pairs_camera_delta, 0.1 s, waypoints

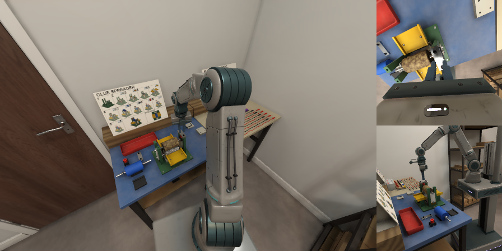R -40 29 775, 0 74 67, 97 -17 18, 16. Base. Camera 1543, 0 -75 -66

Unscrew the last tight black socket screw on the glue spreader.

position x=+4 y=+5 z=-6 rotation rx=+0.1 ry=+30.1 rz=+27.3 | base forward=+0 left=+0 turn_left=+0.0
